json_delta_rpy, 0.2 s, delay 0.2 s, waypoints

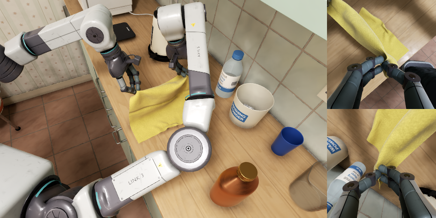R 693 -412 166, 21 -24 -95, 3 97 -24, 0, tips 0 -9 146, 12 2 147, -12 3 148. L 545 -263 166, 6 -36 -93, -100 -1 -6, 0, tips 0 9 146, 12 -3 147, -12 -4 147. Camera 89 -501 700, 59 16 -79, 31 -95 3

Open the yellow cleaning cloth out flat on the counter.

{"right": {"position": {"x": 38.4, "y": 44.0, "z": -50.0}, "rotation": {"roll": 6.5, "pitch": 3.7, "yaw": 0.7}, "thumb": {"thumb_x": 0.0, "thumb_y": 10.0, "thumb_z": -4.2}, "index": {"index_x": 0.0, "index_y": -7.9, "index_z": -3.7}, "middle": {"middle_x": 0.0, "middle_y": -9.3, "middle_z": -4.1}}, "left": {"position": {"x": 38.4, "y": 44.0, "z": -50.0}, "rotation": {"roll": 10.1, "pitch": 1.6, "yaw": 0.1}, "thumb": {"thumb_x": 0.0, "thumb_y": -9.7, "thumb_z": -4.4}, "index": {"index_x": 0.0, "index_y": 7.5, "index_z": -3.2}, "middle": {"middle_x": 0.0, "middle_y": 7.6, "middle_z": -3.4}}}
